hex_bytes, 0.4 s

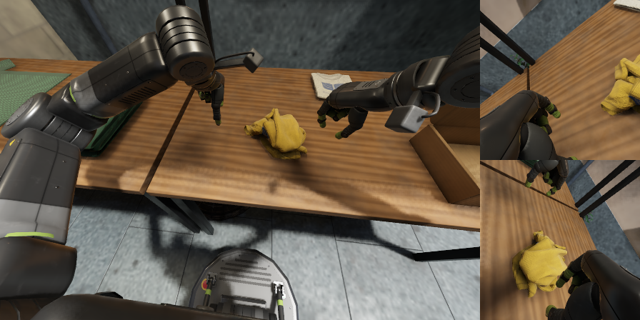R 215 280 284, 8 99 13, -62 -5 78, 17, tips 15 23 124, 16 67 125, 6 43 74, -10 41 66, -21 39 60. L -65 295 375, 0 100 -1, -2 -1 -100, 43, tips 15 -7 125, 15 -87 125, 6 -43 74, -10 -40 66, -21 -39 60. Base. Camera 1249, -2 82 57, 100 2 0

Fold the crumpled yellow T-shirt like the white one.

8938468AD79D79E4FDCFA80080D80080080080080080080080080080080080080095075185980480B79C8CB800800800800800800800800800800800800800800800800800800
